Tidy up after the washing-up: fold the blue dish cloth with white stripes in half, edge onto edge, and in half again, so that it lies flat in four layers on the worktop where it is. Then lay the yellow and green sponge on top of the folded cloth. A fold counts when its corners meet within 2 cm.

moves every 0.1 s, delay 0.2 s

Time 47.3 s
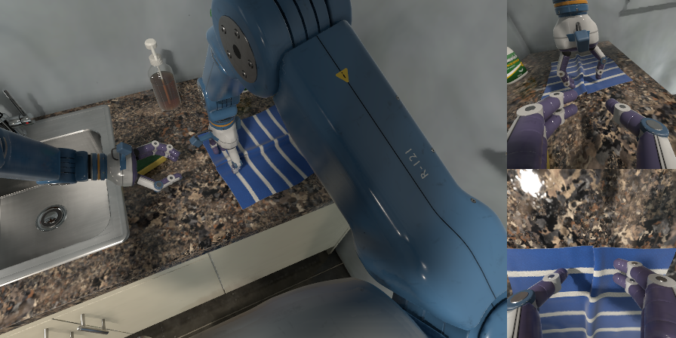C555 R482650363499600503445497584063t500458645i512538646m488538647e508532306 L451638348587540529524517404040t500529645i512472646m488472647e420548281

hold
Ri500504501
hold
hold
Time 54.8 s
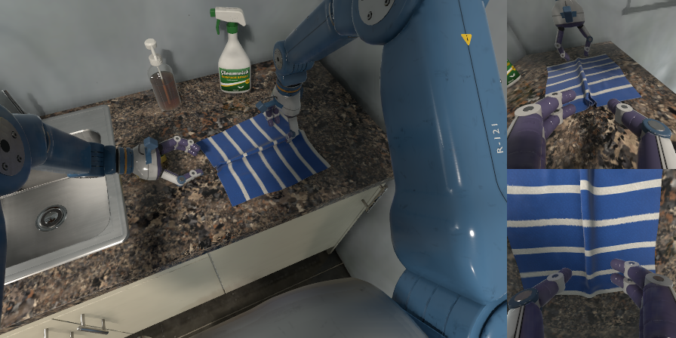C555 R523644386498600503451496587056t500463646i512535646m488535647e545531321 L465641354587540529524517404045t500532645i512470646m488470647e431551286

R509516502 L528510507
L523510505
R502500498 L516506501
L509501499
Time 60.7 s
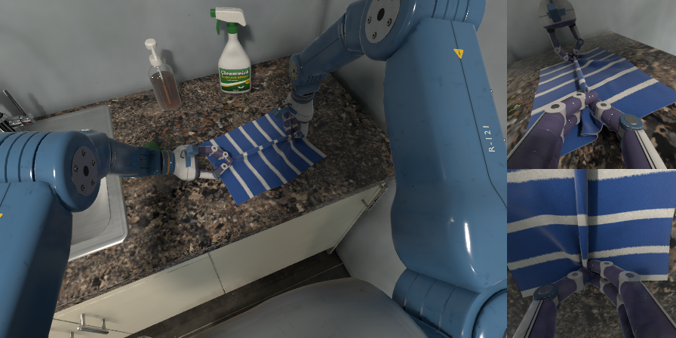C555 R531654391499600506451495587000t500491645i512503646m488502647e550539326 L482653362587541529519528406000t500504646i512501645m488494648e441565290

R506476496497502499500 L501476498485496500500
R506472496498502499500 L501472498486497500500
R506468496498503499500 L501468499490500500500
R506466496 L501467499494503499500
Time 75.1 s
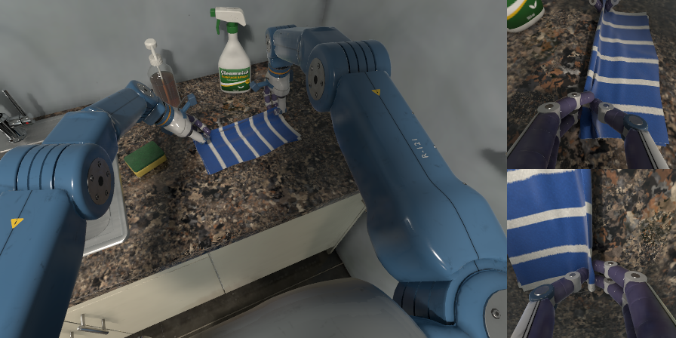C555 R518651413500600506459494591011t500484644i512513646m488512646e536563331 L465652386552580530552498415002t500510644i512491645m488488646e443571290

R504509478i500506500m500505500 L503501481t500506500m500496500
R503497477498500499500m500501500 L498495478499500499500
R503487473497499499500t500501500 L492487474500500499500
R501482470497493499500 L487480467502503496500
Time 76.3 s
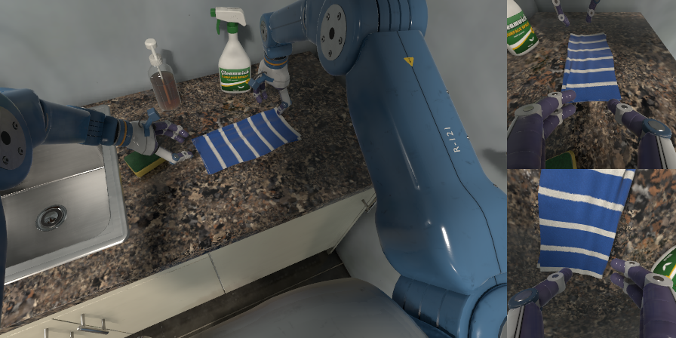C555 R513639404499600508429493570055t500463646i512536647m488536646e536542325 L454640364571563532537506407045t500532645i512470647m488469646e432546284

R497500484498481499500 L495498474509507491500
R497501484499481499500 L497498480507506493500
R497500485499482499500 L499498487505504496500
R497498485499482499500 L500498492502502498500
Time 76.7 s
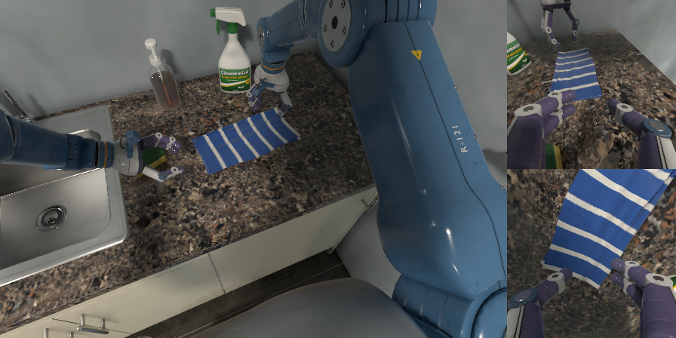C555 R511638399499600506412496548055t500463646i512536647m488536646e535538323 L451639353582548531527515405045t500532645i512470647m488469646e424546282

R496499485499481499500
R496499486499482499500
R496499487499482499500
R497499486499482500500
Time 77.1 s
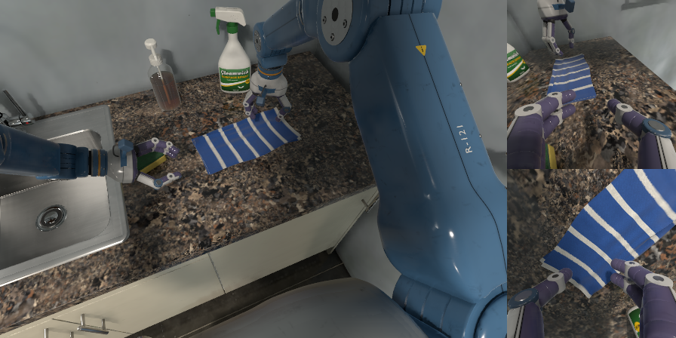C555 R509639393498600505403497523055t500463646i512536647m488536646e534535321 L451638350585544530524518405045t500532645i512470647m488469646e421547281

R497500485499481500500
R496500485499481500500
R495501485499481500500
R495502484499482500500
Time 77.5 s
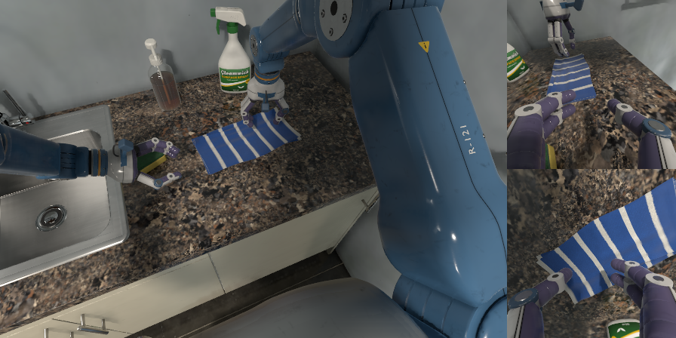C555 R507639388498600503400498496055t500463646i512536647m488536646e533532319 L451638350585544530524518405045t500532645i512470647m488469646e421547281

R495504483499482500500
R494508481499484500500
R493512479499487500500
R494515481500492500500
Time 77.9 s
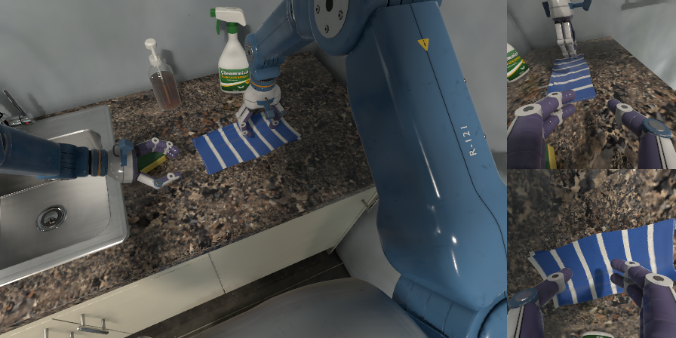C555 R505641382498600501405498469055t500463646i512536647m488536646e531530317 L451638350585544530524518405045t500532645i512470647m488469646e421547281

R495516484
R497511489
hold
hold
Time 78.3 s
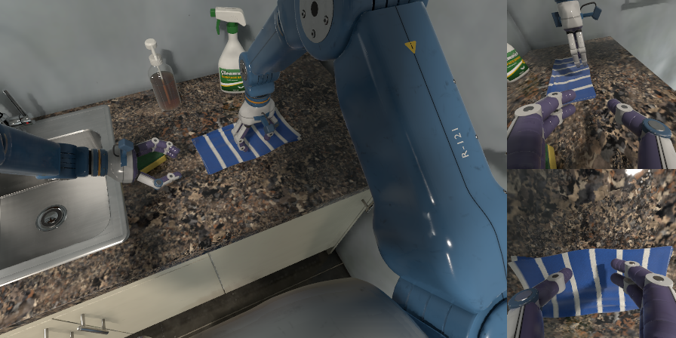C555 R502647375498600500410498457055t500463646i512536647m488536646e527530316 L451638350585544530524518405045t500532645i512470647m488469646e421547282

hold
hold
hold
L501498497
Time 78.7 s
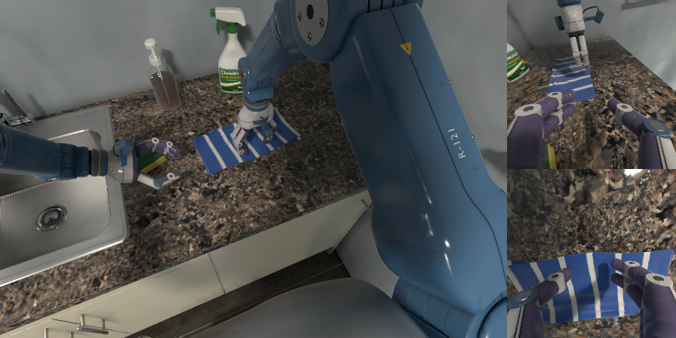C555 R501648374498600500410498457055t500463646i512536647m488536646e526531316 L451638350585544530524518405045t500532645i512470647m488469646e421547281

hold
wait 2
R501503498500499500500
R501507499500498500500
R501510500500497500500
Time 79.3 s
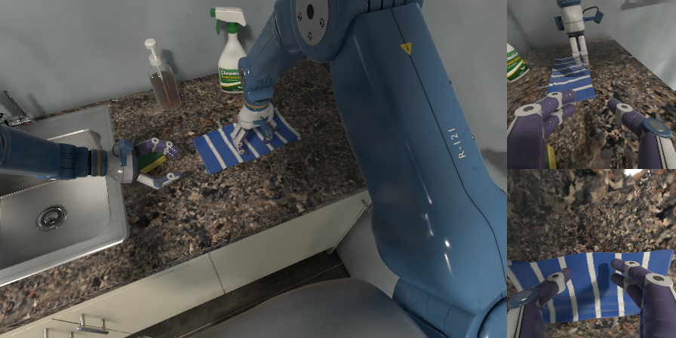C555 R501648374498600500410498457055t500463646i512536647m488536646e526531316 L451638349585544530524518405045t500532645i512470647m488469646e421547281

R501510501
R501509501500498501500
R502508499500498501500
hold
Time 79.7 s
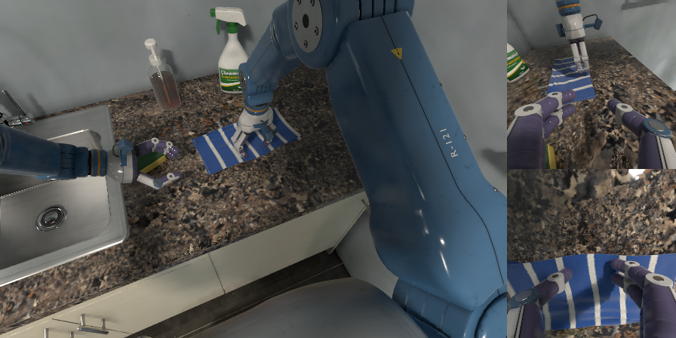C555 R501652375498600500411498454055t500463646i512536647m488536646e526534318 L451638349585544530524518405045t500532645i512470647m488469646e421547281

R501500498t500505500i500495500m500495500
hold
Rt500505500i500495500
Rt500505500i500495500m500495500
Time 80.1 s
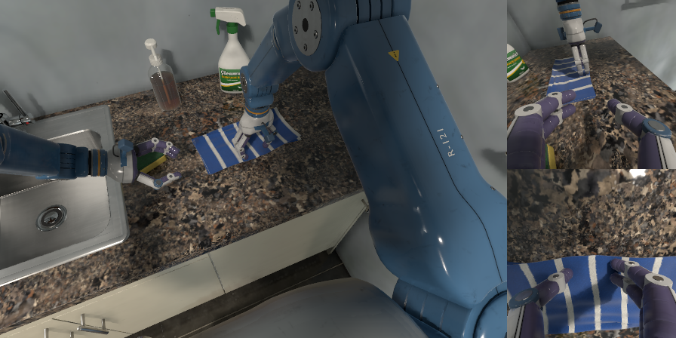C555 R502654375497600500412497453052t500465646i512534647m488534646e526535319 L451638349585544530524518405045t500532645i512470647m488469646e421547282

R501500498t500505500i500495500m500495500
Rt500505500i500495500m500495500
R501500498500500501500t500505500i500495500m500495500
Rt500505500i500495500m500495500
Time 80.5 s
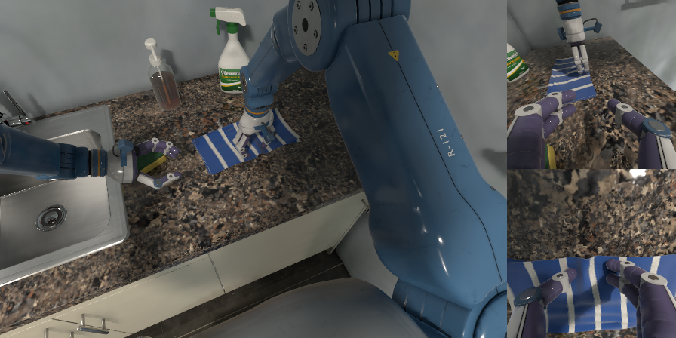C555 R502654375497600500412497453041t500471646i512529647m488528646e526535319 L451638349585544530524518405045t500532645i512470647m488469646e421547281

Rt500505500i500495500m500495500
R501500499500500501500t500505500i500495500m500495500
Rt500505500i500495500m500495500 L501499498
Rt500505500i500495500m500495500
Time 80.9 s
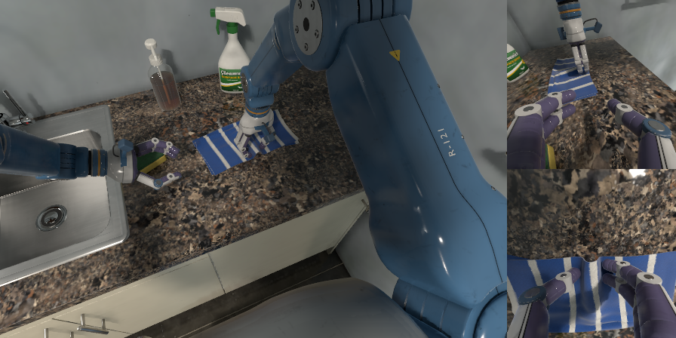C555 R502654375497600500412497453030t500476645i512523647m488522646e526535319 L451638349585544530524518405045t500532645i512470647m488469646e421547281

R501500498500500501500t500505500i500495500m500495500
Rt500504500i500495500m500495500
R501500498500500502500t500504500i500495500m500495500
Rt500504500i500495500m500495500
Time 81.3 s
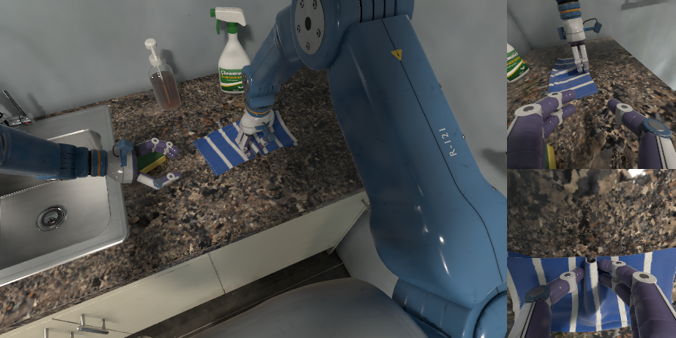C555 R502654375496600500412496453018t500482645i512518647m488517646e527535319 L451638349585544530524518405045t500532645i512470647m488469646e421547281

Rt500504500i500495500m500495500
Rt500504500i500495500m500495500
Rt500504501i500495500m500495500
Rt500504501i500495500m500495500
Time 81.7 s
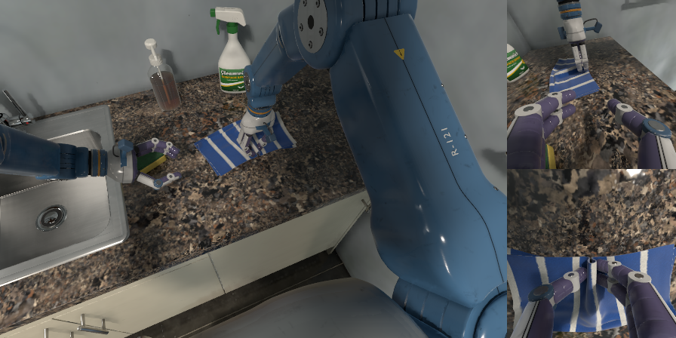C555 R502654375494600500412495453008t500487645i512512647m488511647e528535319 L451638349585544530524518405045t500532645i512470647m488469646e421547281

Rt500504500i500495500m500495500
Rt500505500i500494500m500494500
Rt500506499i500494499m500493499
Rt500501499i500493499m500492499
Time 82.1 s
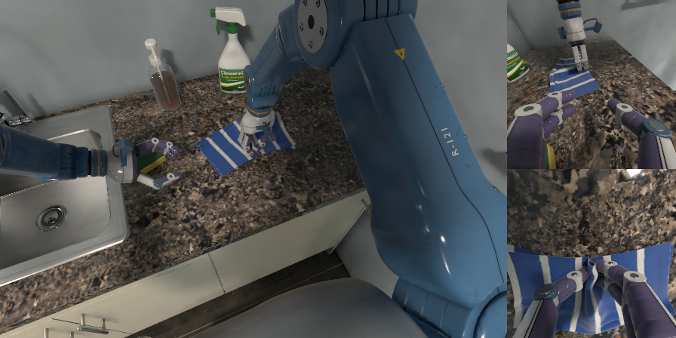C555 R502654376494600500412495453001t500490646i512508647m488508648e528535320 L451638349585544530524518405045t500532645i512470647m488469646e421547282

Rt500508497i500493497m500492497
Rt500519491i500485493m500484492
Rt500529483i500478488m500477487
Rt500531480i500476486m500475485
Rt500531481
hold
Rt500530481
hold
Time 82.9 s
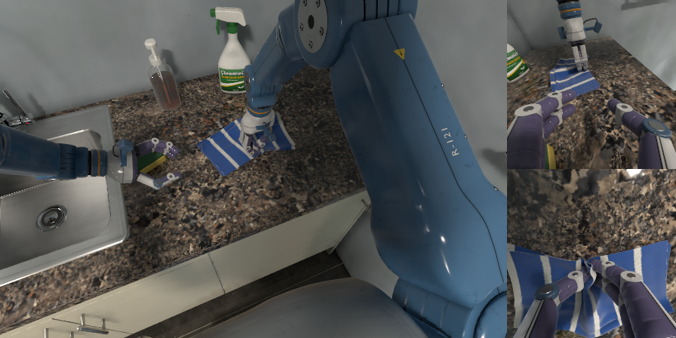C555 R502654375494600500412495453000t500491646i512505647m488505648e528535319 L451638349585544530524518405045t500532645i512470647m488469646e421547282

hold
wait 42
R501498498
R500496498
R499498497500504500500
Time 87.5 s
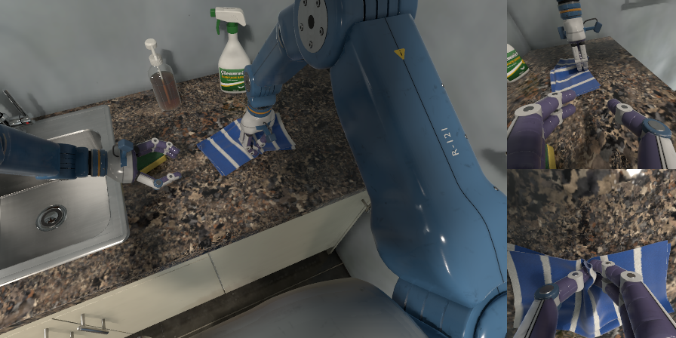C555 R502654375494600500412495453000t500491646i512505647m488505648e528535319 L451638349585544530524518405045t500532645i512470647m488469646e421547282

R497501496500508500500
R496501495500513499500
R494499494500517498500
R493497494499518498500
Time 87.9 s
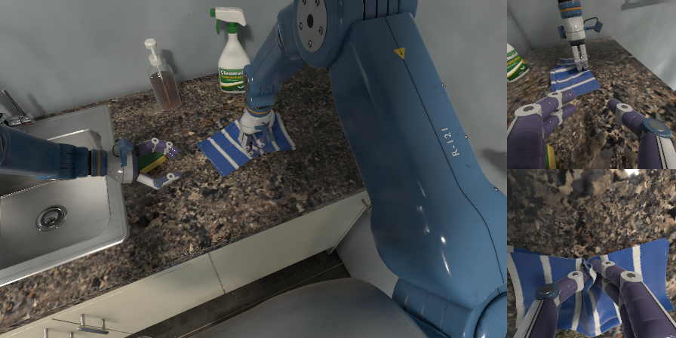C555 R501654375494600500409495458000t500491646i512505647m488505648e527534319 L451638349585544530524518405045t500532645i512470647m488469646e421547281

R493497494499518498500
R493497494500519498500
R493497493500520499500
R493497493500519499500
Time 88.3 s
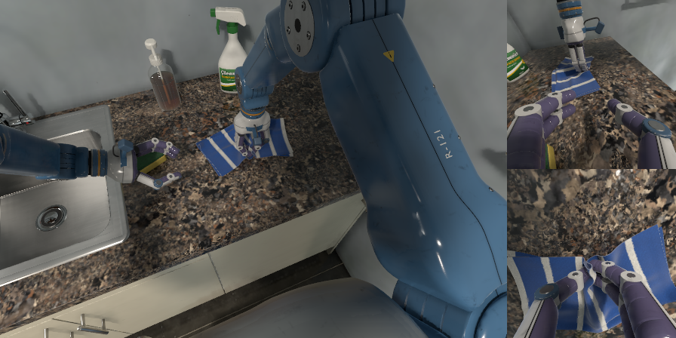C555 R498653373497600500402497481000t500491646i512505647m488505648e523534317 L451638349585544530524518405045t500532645i512470647m488469646e421547281

R494498493500518499500
R493498493500519499500
R493498493500519500500
R493498493500519500500
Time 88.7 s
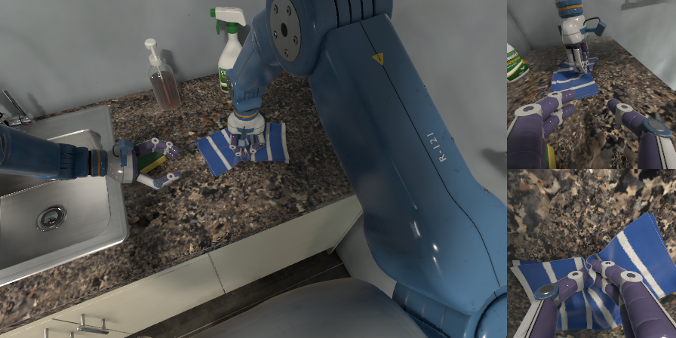C555 R495652371500600500400499510000t500491646i512505647m488505648e520534315 L451638349585544530524518405045t500532645i512470647m488469646e421547281

R494499493500518500500
R493499493500519500500
R493499493500519500500
R493499493500518500500
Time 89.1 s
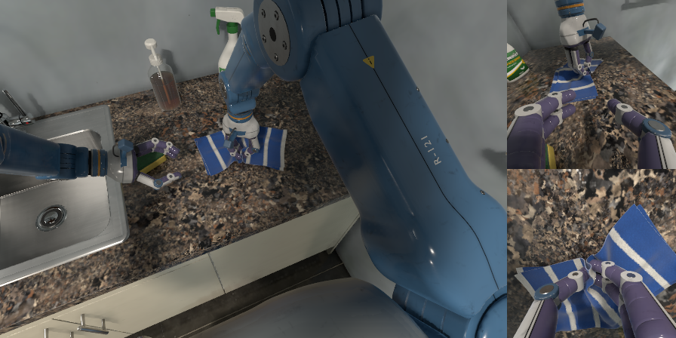C555 R492652369500600500407500536000t500491646i512505647m488505648e517533313 L451638349585544530524518405045t500532645i512470647m488469646e421547281

R493499493500518501500
R492498493500519501500
R492498493500519500500
R492499494500518500500
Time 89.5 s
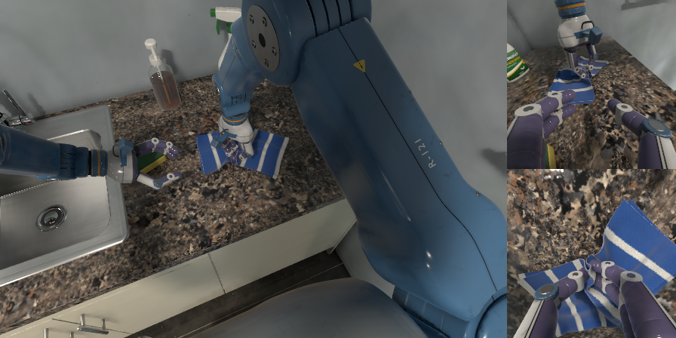C555 R489652367501600500420500560000t500491646i512504647m488505648e514533311 L451638349585544530524518405045t500532645i512470647m488469646e421547281

R491499494500518500500
R490499494500519501500
R490499494500519501500
R491499494500518501500
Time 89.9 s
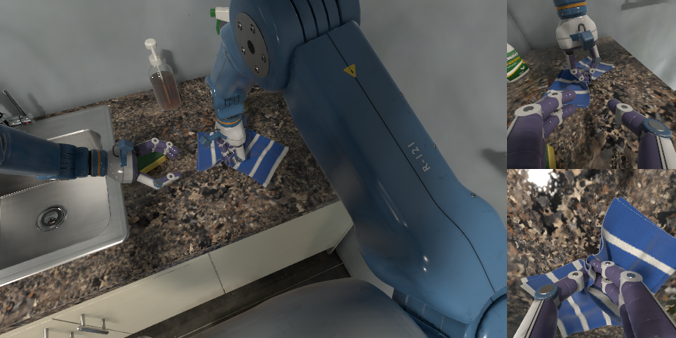C555 R486652366501600500440501580000t500491646i512504647m488505648e511534310 L451638349585544530524518405045t500532645i512470647m488469646e421547281

R491499494500516500500
R493499495500513500500
R495499496500509500500
R498499496500504501500
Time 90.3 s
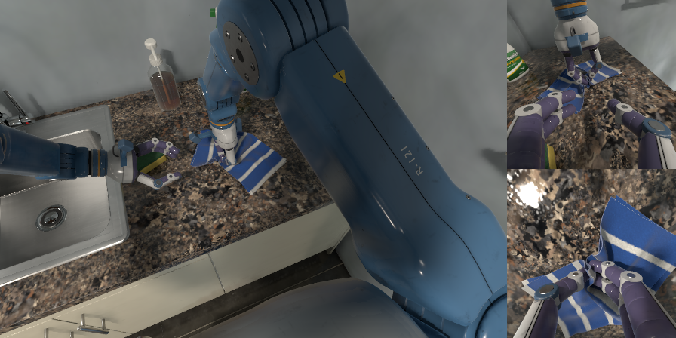C555 R482652364501600500462500593000t500491646i512504647m488505648e508534308 L451638349585544530524518405045t500532645i512470647m488469646e421547281

hold
hold
hold
R500499496500503500500
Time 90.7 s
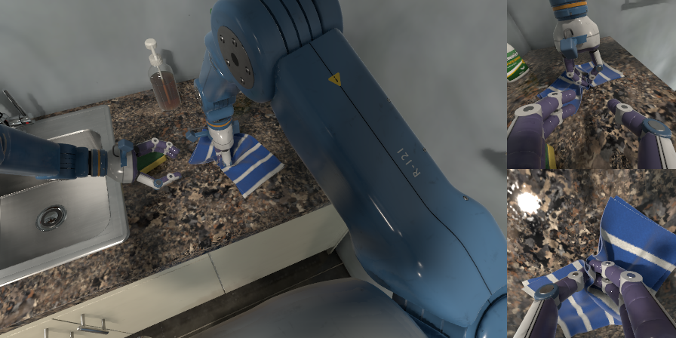C555 R481652364501600500470500596000t500491646i512504647m488505648e507535308 L451638349585544530524518405045t500532645i512470647m488469646e421547281

R499499494500507500500
R499498492500511500500
R499498490500514500500
R499498489500516501500
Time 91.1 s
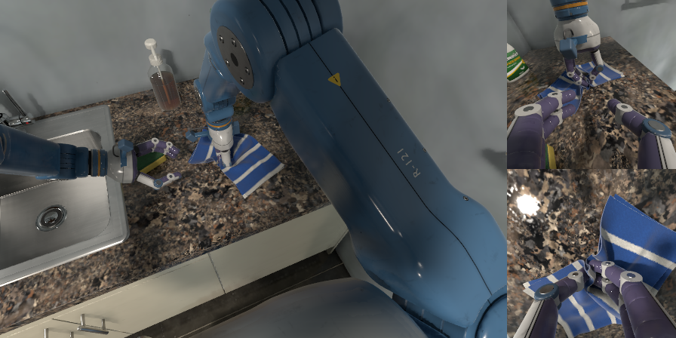C555 R481652363501600500475500597000t500491646i512504647m488505648e507534307 L451638349585544530524518405045t500532645i512470647m488469646e421547281

R499499489500517501500
R499499489499516500500
R499499489499515500500
R500499490
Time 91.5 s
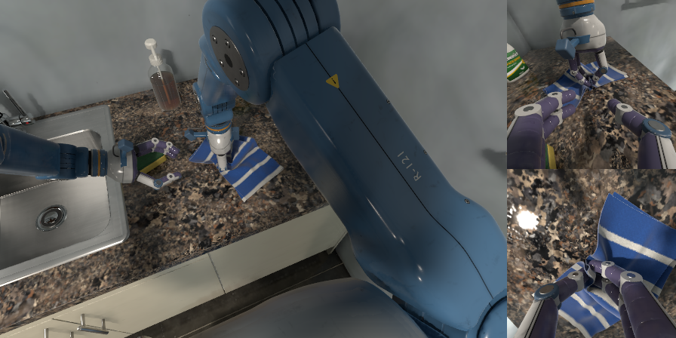C555 R480652360501600500497500600000t500491646i512504647m488505648e506533305 L451638349585544530524518405045t500532645i512470647m488469646e421547281

R500499491500500501500
R501499492500492501500
R502499492500486500500
R502499493500483500500
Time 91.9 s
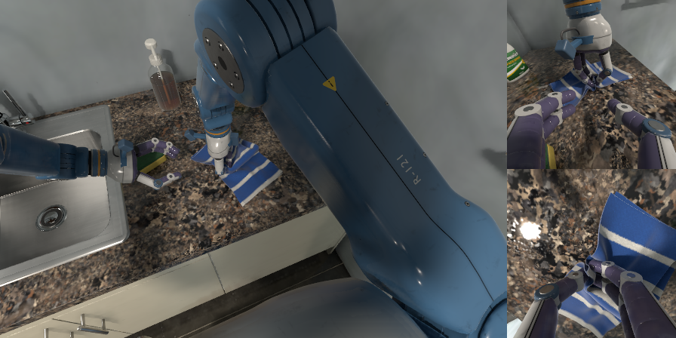C555 R480652357501600500510500600000t500492646i512504647m488505648e504532303 L451638349585544530524518405045t500532645i512470647m488469646e421547281

R502499493500483500500
R502499493500484501500
R501499493500486501500
R501499494499490500500
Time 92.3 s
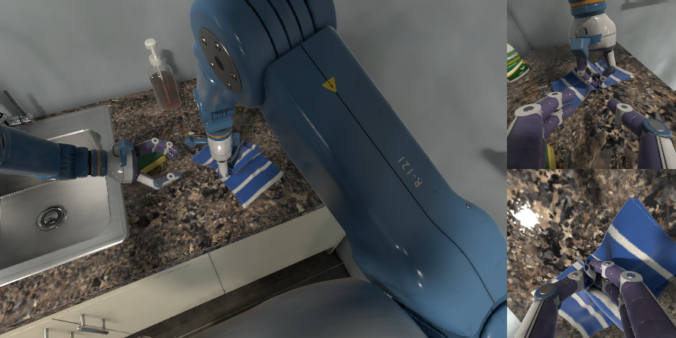C555 R481652356501600500488500599000t500492646i512504647m488505648e504531302 L451638349585544530524518405045t500532645i512470647m488469646e421547281

R501499495499493500500
hold
hold
hold
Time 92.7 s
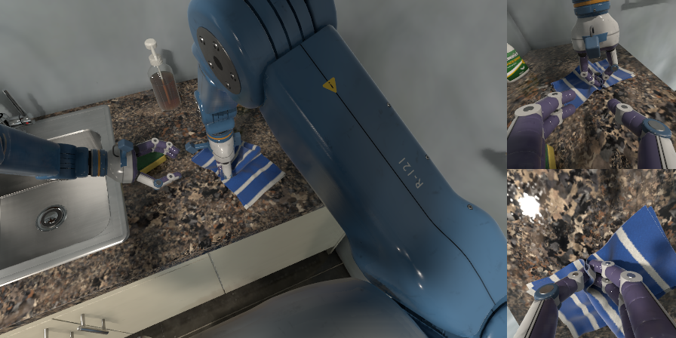C555 R482652354501600500473500596000t500492646i512504647m488505648e504531302 L451638349585544530524518405045t500532645i512470647m488469646e421547281

hold
R499498497t500525485i500482490m500480489
R499497497t500504495i500502497m500501496
R499496497t500479500i500525500m500524499
R500496496t500473500i500532500m500531499
R500497496t500468501i500532500m500531500
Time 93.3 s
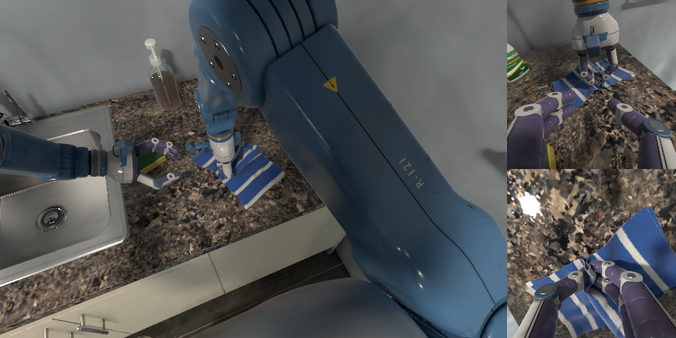C555 R482652354501600500472500596000t500491645i512505646m488506647e504530301 L451638349585544530524518405045t500532645i512470647m488469646e421547281

Rt500483500i500517500m500517500
R499498497
R500498497
R501497497
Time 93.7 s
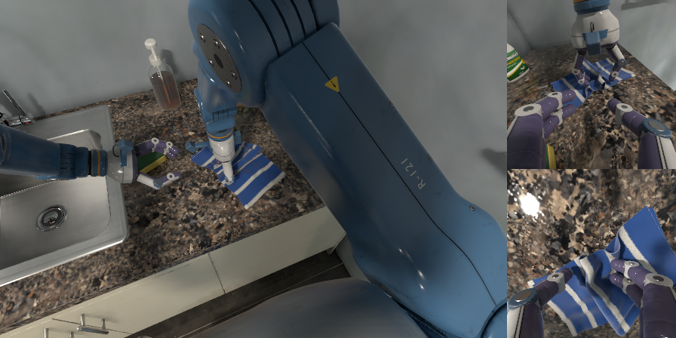C555 R482651354501600500472500596058t500462645i512537646m488537646e504530301 L451638349585544530524518405045t500532645i512470647m488469646e421547281

R503495498
R508489502
R514484507500498500500
R519483511501494500500
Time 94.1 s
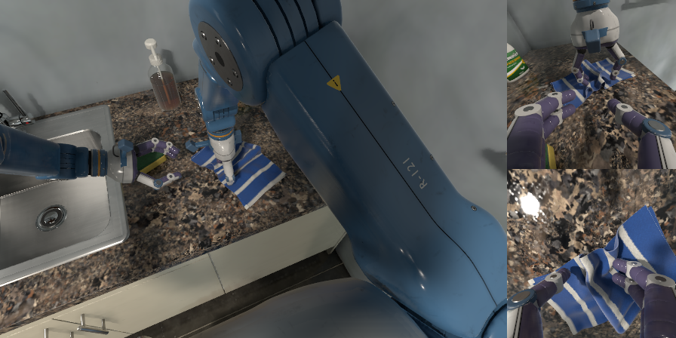C555 R483650355501600500472500596061t500461645i512538646m488538647e505529301 L451638349585544530524518405045t500532645i512470647m488469646e421547281

R521485514501489501500 L504499498
R520490513501485501500 L512501498501500499500
R519494512501482500500 L522503499501499498500
R517497511501482500500 L533505500501499497500
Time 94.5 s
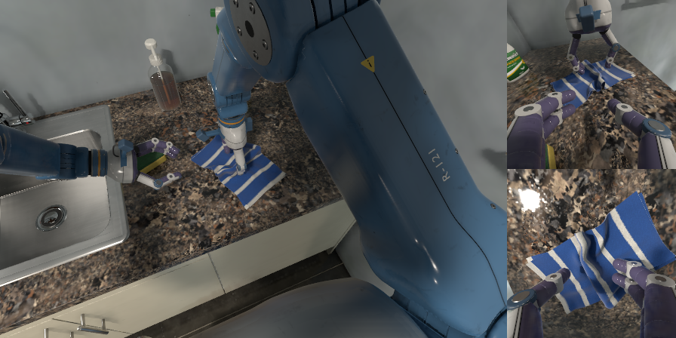C555 R490644360500600500465500594061t500461645i512538647m488538647e512525304 L451638349585544530524518405045t500532645i512470647m488469646e421547281

R515498510501484500500 L539505500501499497500
R511498507501488500500 L540506500501499497500
R508498504501492500500 L539507501502499497500
R504498501501496500500 L535509503501500497500
